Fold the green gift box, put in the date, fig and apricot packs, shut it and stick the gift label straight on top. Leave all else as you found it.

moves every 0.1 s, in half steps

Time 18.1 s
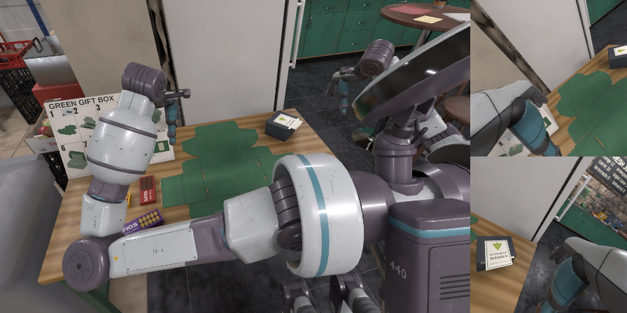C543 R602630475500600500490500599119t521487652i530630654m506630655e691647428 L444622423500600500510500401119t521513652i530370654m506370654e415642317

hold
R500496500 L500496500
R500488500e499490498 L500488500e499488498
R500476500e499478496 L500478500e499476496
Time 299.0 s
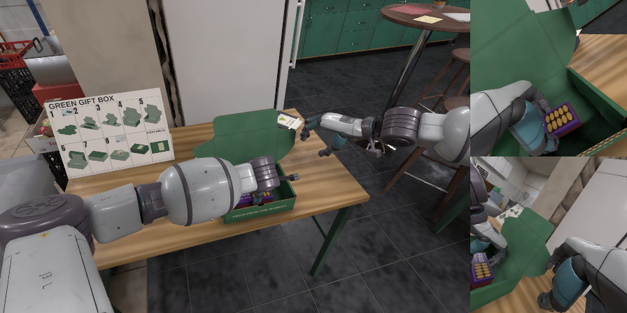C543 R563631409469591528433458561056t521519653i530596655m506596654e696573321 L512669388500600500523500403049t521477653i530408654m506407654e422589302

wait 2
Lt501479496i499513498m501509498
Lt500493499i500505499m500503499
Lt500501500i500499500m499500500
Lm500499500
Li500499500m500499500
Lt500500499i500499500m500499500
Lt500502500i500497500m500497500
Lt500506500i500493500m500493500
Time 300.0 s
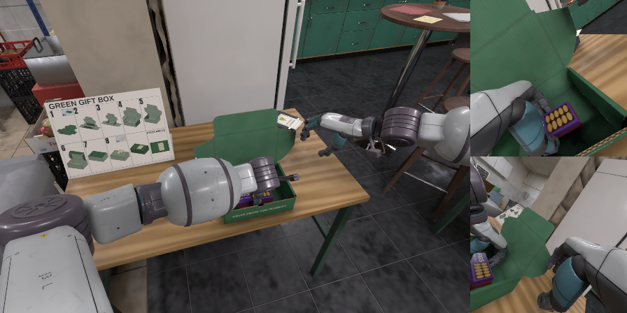C543 R563631409469591528433458561056t521519653i530596655m506596654e696573321 L512669387500600500524500403055t521480653i530405655m506405655e422589302

Lt500509500i500491500m500491500
Lt500507500i500493500
Lt500503500
hold
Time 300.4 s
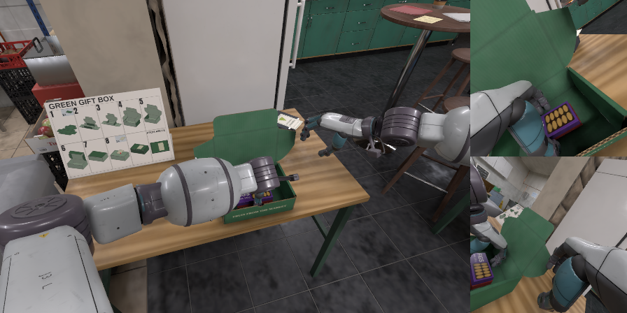C543 R563631409469591528433458561056t521519653i530596655m506596654e696573321 L512669387500600500524500403072t521488653i530396655m506396655e422589302

hold
L500502500
L500496500
L498470501
L497438499
L497414499e485456506
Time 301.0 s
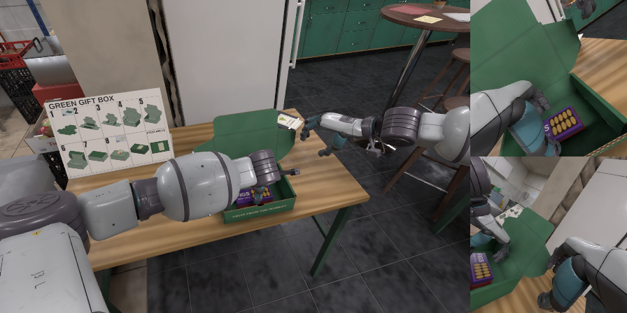C543 R563630409469591528433458561056t521519653i530596655m506596654e696573321 L512661387500600500524500403072t521488653i530396655m506396655e420587302

L492412498e482450505
L466432496e468456485
L434464489e451468460
L407482483e437472439
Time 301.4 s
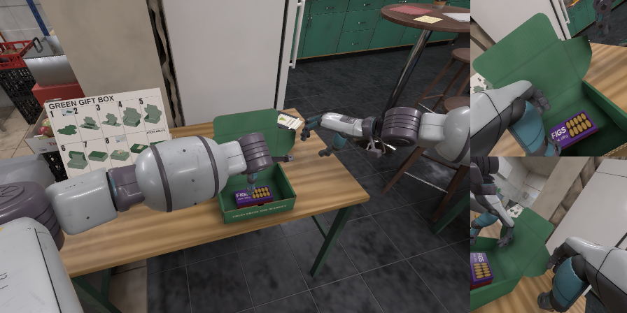C543 R564631409468591528433458561056t521519653i530596655m506596654e696573321 L503649386500600500524500403072t521488653i530396655m506396655e414578299

L393488478500502500500e432474428
L391488475e432474421
L396490474e438472419
L398488477e443470420
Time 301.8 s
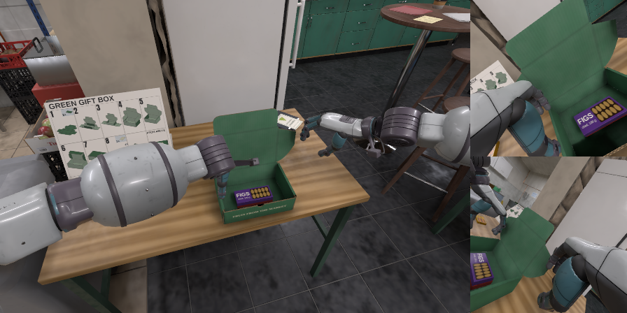C543 R563630409469591529433458561056t521519653i530596655m506596654e696573321 L481647381500600500523500403072t521488653i530396655m506396655e400573283

L396490478500502500500e450472418
L393494478e455476419
L391494482e459474421
L391500489499502498500e466476429
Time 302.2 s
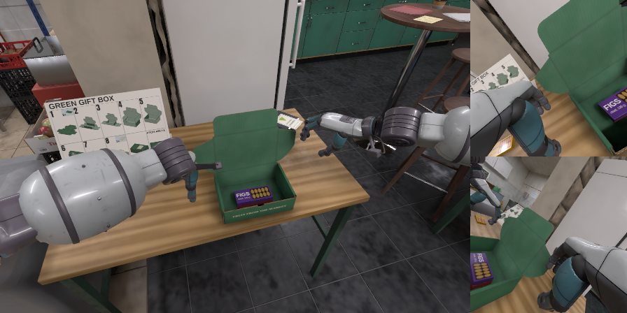C543 R563631409469591528433458561056t521519653i530596655m506596654e696573321 L459646377500600500522500402072t521488653i530396655m506396655e391567267

L392508493e474480436
L389510500e478482442
L390516502e482486449
L391518506500502500500e488490460
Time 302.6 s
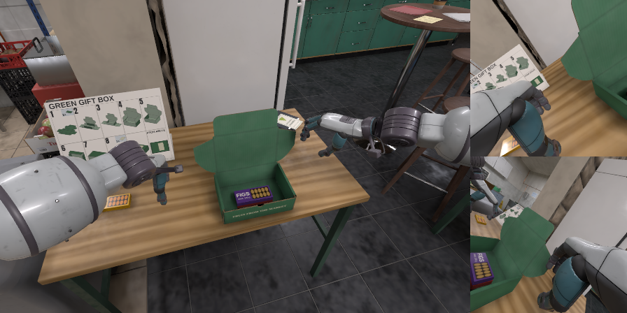C543 R563631409469591528433458561056t521519653i530596655m506596654e696573321 L437648376500600500520500402072t521488653i530396655m506396655e386564255

L392516512e490492468
L391520513e493494476
L392518515e495494482
L392516515501502502500e497494488
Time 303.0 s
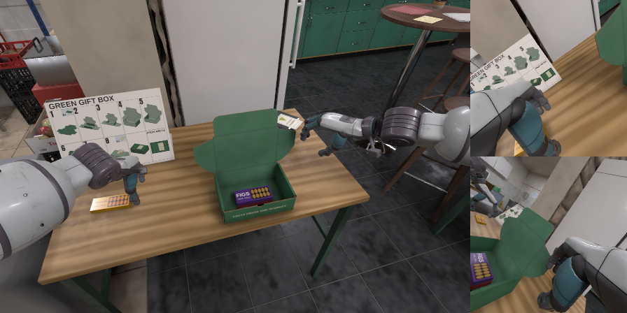C543 R563630409469591529433458561056t521519653i530596655m506596654e696573321 L414652379501600500519499402072t521488653i530396655m506396655e385562249

L392518515e498496494
L391518518e500498500
L394518518e502502506
L406520515e502504511
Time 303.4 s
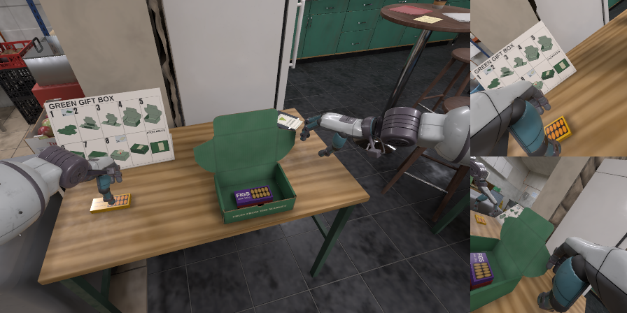C543 R563631409469591528433458561056t521519653i530596655m506596654e696573321 L392656383500600500518500402072t521488653i530396655m506396655e385562250

L426516512500502500500
L458508506
L485502503501500502500
hold
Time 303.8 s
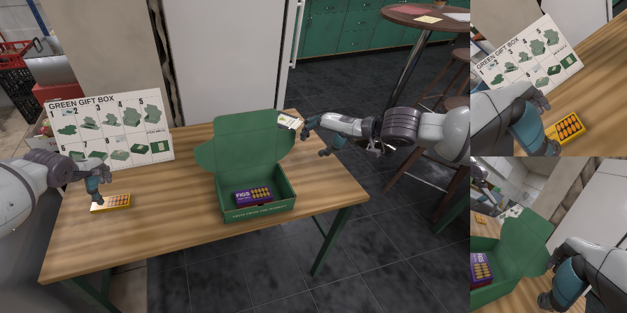C543 R563631409469591528433458561056t521519653i530596655m506596654e696573321 L384657384500600500518500402072t521488653i530396655m506396655e385562251

hold
hold
hold
L501526502500498500500
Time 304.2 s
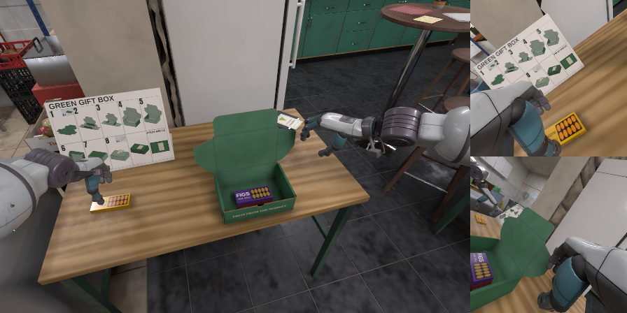C543 R563631409469591528433458561056t521519653i530596655m506596654e696573321 L385657384500600500518500402072t521488653i530396655m506396655e385562251

L503552501
L504568499500496500500
L500562500
L502552499
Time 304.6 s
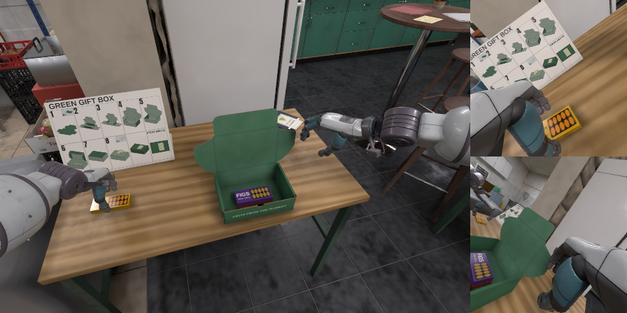C543 R563631409469591528433458561056t521519653i530596655m506596654e696573321 L385670384500600500520500402072t521488653i530396655m506396655e387568254

L501542497e505512511
L502522499
L500508500
hold
hold
